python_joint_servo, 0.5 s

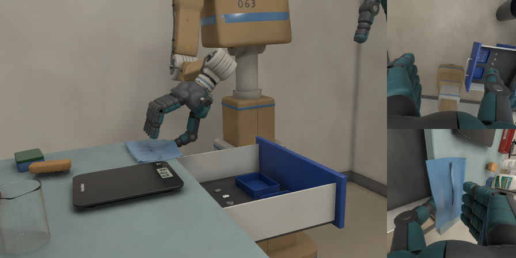R joints 7 13 94 -33 -99 85, 431 -498 892, 0 -71 -70, 0 -70 71, 52, tips 0 -42 181, 43 36 184, 14 36 184, -14 36 184, -43 36 184. L joints 77 -1 38 11 -108 120, 690 31 1146, 4 3 -100, 13 -99 -2, 156, tips 0 97 180, 43 -93 183, 14 -93 183, -14 -93 183, -43 -93 183. Torso joints 650. Camera 1357 -710 1144, -92 30 -25, 33 94 -6
right.servo_j([0.127, 0.220, 1.635, -0.579, -1.732, 1.483])
right.gripper.move(0.052)
right.move_thumb(0.000, -0.042, 0.181)
right.move_index(0.043, 0.036, 0.184)
right.move_middle(0.014, 0.036, 0.184)
right.move_ring(-0.014, 0.036, 0.184)
right.move_little(-0.043, 0.036, 0.184)
left.servo_j([1.350, -0.020, 0.662, 0.186, -1.888, 2.088])
left.gripper.move(0.156)
left.move_thumb(0.000, 0.097, 0.180)
left.move_index(0.043, -0.093, 0.183)
left.move_middle(0.014, -0.093, 0.183)
left.move_ring(-0.014, -0.093, 0.183)
left.move_little(-0.043, -0.093, 0.183)
torso.move(0.650)

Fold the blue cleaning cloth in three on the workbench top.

right.servo_j([0.128, 0.200, 1.621, -0.598, -1.720, 1.489])
right.gripper.move(0.032)
right.move_thumb(0.000, -0.032, 0.181)
right.move_index(0.043, 0.025, 0.184)
right.move_middle(0.014, 0.025, 0.184)
right.move_ring(-0.014, 0.025, 0.184)
right.move_little(-0.043, 0.025, 0.184)
